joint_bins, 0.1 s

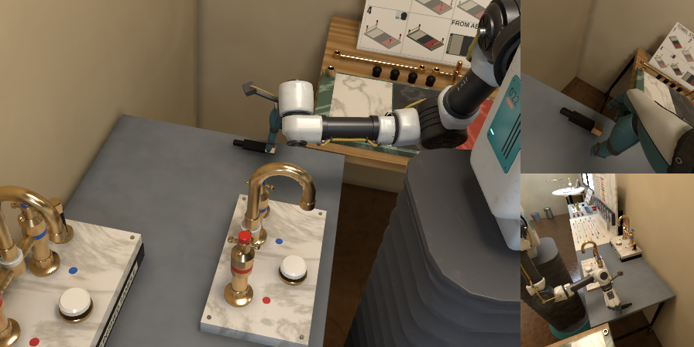R joints -7 27 97 -12 -91 108, 335 -489 61, 17 -3 -98, -20 -98 0, 56, tips 15 -2 125, 15 93 127, 6 44 74, -10 41 66, -21 39 60. Torso joints 449. Base. Camera 454 585 938, -7 -73 -69, -100 1 8

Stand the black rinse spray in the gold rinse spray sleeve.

128 126 125 126 131 129 118 128 131 128 128 125 128 128 128 128 128 128 128 128 128 128 128 128 128 128
